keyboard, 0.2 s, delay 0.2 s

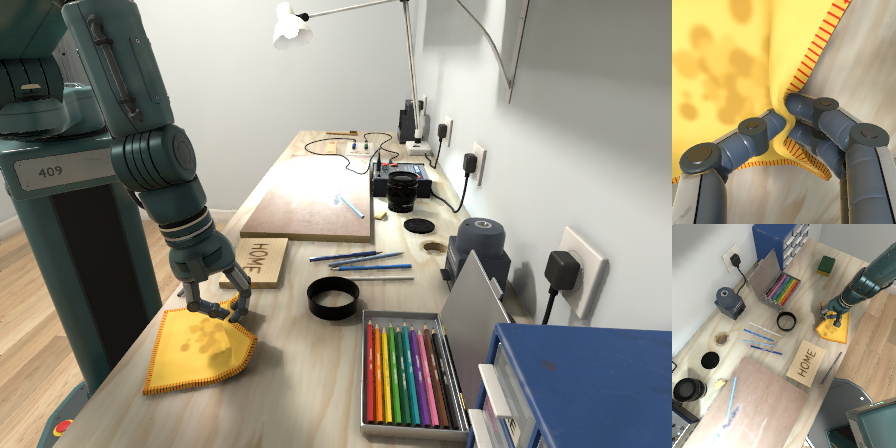R -148 334 411, 22 97 5, 95 -22 22, 0, tips 0 -6 119, 10 8 121, -10 8 122. Camera 381, 0 43 90, 100 0 0

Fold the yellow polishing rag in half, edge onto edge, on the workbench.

> a21 r2 s4 i1 l6
